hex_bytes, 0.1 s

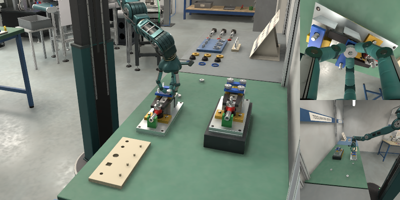R 76 570 1297, -1 100 -2, -41 -2 -91, 20, tips 0 -18 151, 17 10 152, -16 9 152. Base. Camera 699, -1 43 90, 100 2 0

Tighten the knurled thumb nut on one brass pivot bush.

7FA80A7F57FC7EC993F66800800800800800800800800800800800800
